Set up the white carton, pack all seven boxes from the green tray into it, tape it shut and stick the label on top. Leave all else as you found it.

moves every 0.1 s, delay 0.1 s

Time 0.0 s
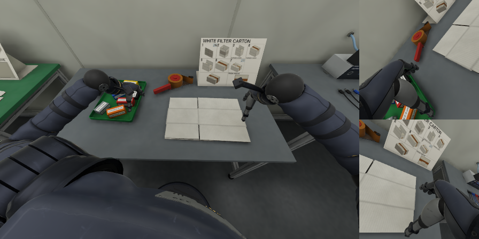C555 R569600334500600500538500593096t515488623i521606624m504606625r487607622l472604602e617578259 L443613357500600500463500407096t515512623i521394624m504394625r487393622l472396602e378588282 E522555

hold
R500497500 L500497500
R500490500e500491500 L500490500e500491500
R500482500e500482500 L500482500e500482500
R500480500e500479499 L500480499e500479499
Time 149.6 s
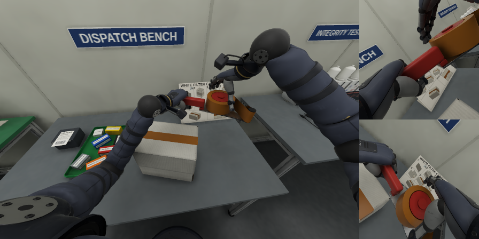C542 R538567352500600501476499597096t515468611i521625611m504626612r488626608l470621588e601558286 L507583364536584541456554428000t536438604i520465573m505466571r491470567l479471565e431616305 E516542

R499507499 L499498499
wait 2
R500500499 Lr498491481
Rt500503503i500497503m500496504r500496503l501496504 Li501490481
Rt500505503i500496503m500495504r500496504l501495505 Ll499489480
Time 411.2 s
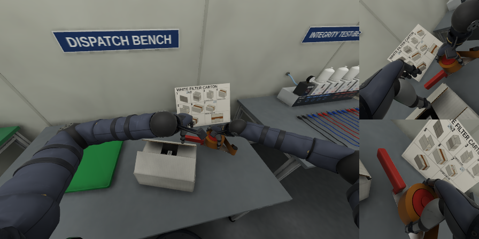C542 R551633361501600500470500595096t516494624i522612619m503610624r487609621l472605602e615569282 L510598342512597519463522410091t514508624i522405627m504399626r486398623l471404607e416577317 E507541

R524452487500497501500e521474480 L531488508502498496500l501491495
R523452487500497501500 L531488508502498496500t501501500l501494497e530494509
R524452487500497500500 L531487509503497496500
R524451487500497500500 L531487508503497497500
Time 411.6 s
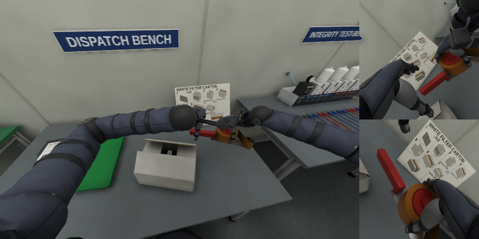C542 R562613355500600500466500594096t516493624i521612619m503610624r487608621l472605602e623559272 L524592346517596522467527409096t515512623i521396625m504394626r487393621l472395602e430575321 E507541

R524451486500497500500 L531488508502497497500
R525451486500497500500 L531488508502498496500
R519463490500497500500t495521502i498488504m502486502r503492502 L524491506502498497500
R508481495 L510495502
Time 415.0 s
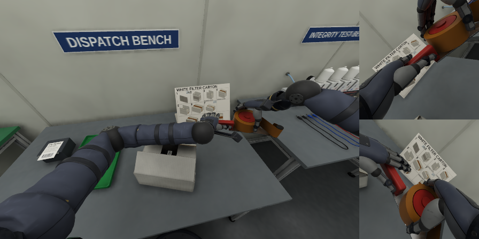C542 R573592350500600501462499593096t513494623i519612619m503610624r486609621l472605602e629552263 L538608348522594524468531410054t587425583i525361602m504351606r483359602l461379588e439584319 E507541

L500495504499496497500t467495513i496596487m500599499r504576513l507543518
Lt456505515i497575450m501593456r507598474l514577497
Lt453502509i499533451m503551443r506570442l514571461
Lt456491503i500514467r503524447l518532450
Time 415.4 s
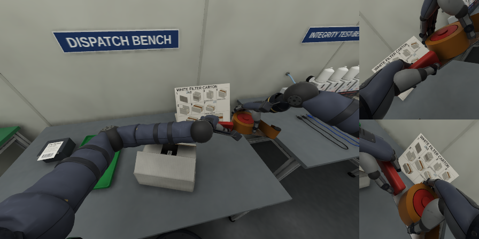C542 R571593349499600501460499592096t513494624i521610620m507610624r489608621l472605602e629553262 L539607349524594524468531410000t558445609i521454586m506460583r490462583l474459585e439584319 E507541

Rt502518502m498484501 Lt475490495i499503475m500501484l505505473
Rt499518502r501491502 Lt490495494i499500477m499499485r500498483l499499482
R502502500t499513502i498494502m498489501r501493502 Lt494497496i500498477m499497484r499496482l500498483
Rt500505501i499498501m500497501r500498501 Lt498497495i500496476m499496483r499495481l499497482
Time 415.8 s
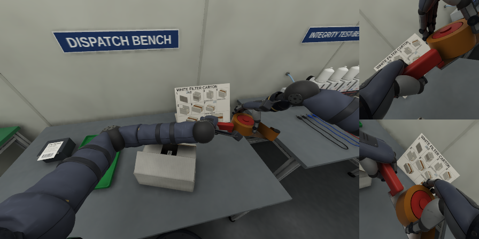C542 R572593349500600498460501592096t515492623i520609620m506609625r489606622l472605602e628552263 L538608349520595526470531410000t533436603i520460580m506463577r491466573l478465571e440584319 E507541

R502501500502501500500t500501500i500501499m500501500r500501500l500501500 Lt500497497i500494475m499495483r499494481l499496481
Rt500499500i500503498m501503499r500502499l500502498 Lt500498499i500494475m499494482r499493480l499495480
Rt500497500i500503498m500503498r500503498l500504498 Li500495477m499493481r498492480l498494479
R500502499501501500500t500497500i500504497m500504497r501503498l500505497 Li500493476r498490481
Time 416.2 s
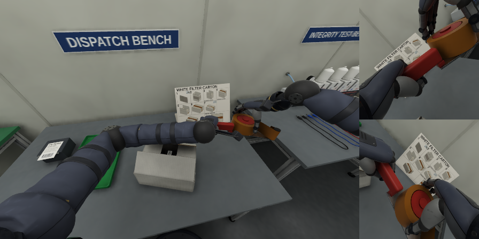C542 R572593349500600500461500592096t515489623i520613618m507612624r488608621l472607600e629552263 L538607349521595525471530409000t535437602i520462577m506464575r492467571l480467569e441584319 E507541

Rt500489495i500514490m499508494r500511493l500510492 Lm498493482r497490480l496492478
Rt501479486i500517487m498514488r499520485l499512489 Li500493476l496491479
Rt500476482i500512492m498511491r499515489 Li501492477m498493482r497490479l496491478
Rt498489491m499506495r499507495l499505496 Lm498493482r497490480
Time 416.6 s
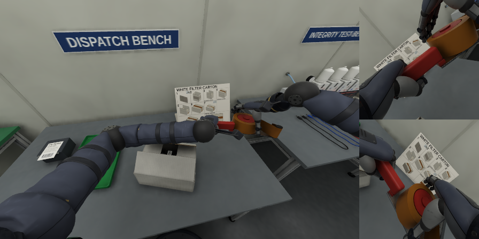C542 R572593349500600500461500592096t515468612i521629606m505625613r488626608l471618591e629553263 L538607349522595524471530409000t535437602i520463576m506465573r491468570l481469568e440584319 E507541

Rt500499498l499503496 Li501492477m498493481r497490480l496491478
Rt500503502r500499501 L499499500i500492477r497490480
Ri500498502 Lt499498499i500491477r497489482l497489481
Ri500496503l500500501 Lm499491484
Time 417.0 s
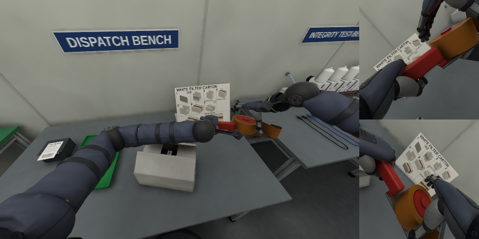C542 R572593349500600500461500592096t515467610i521630607m505626612r488627609l471621587e629553262 L538607349522594524471530409000t535438603i520465574m505467571r491470567l480471564e440584319 E507541

Ri500496504
Rl500500501 Lt499498499r497488482
Rl500501499
Rl500501499
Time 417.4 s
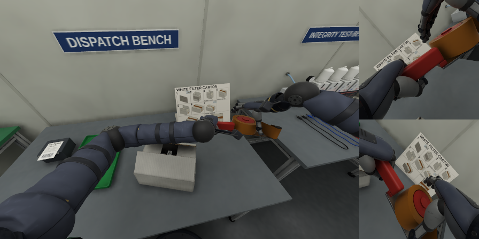C542 R572593349500600500461500592096t515468610i520626611m505626612r488626609l471621589e629553262 L538607349522594524471530409000t535439603i519466573m505467571r491470567l480471564e440584319 E507541

Lt499498499
hold
Lm500490485
hold
Lt499498499
Ll498488481
hold
hold
Li501490479m499490486
hold
hold
Ll497488482
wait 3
Lr498488483
hold
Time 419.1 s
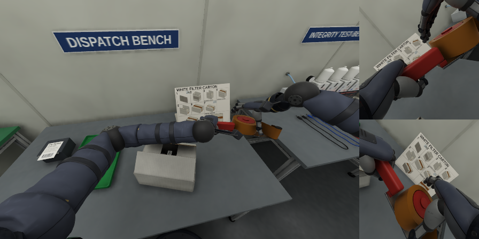C542 R572593349500600500461500592096t515468610i520626611m505626612r488626609l470622588e629553263 L538607349522594524471530409000t535440604i520466573m506467571r491470567l481471565e440584319 E507541

hold
Lr497488483
Lm500490487
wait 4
Ll498488483
hold
Lm499490487
Li500490480
hold
hold
hold
Ll497489482
hold
Ll497489483
hold
hold
hold
R499499499
R499495499
R500478499 Ll496489483
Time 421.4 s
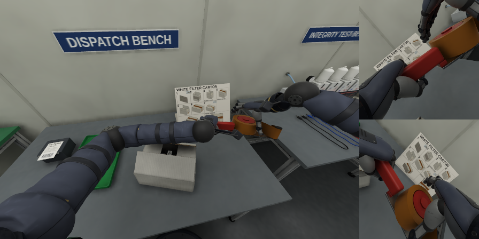C542 R572593349500600500461500592096t515468610i520626611m505626612r488626609l470622588e629552263 L538607349522594524471530409000t535439604i519466573m505467571r491470567l480470565e440584319 E507541

R502462499
R509460497500498500500e500485497
R519468493500496500500
R532479490500493500500 Lm499490486
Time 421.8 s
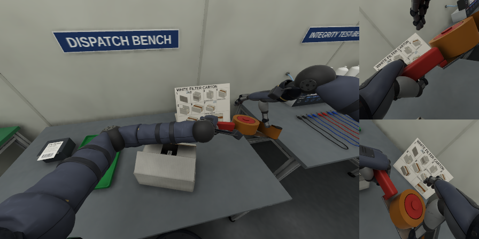C542 R575578348500600500459500591096t515468610i521626611m505626612r488626609l470622588e629547261 L538607349522594524471530409000t535439604i519466573m505467572r491470567l480471565e440584319 E507541

R542489488500491500500
R547494486500491500500
R547495485500490500500
R546495486500490500500
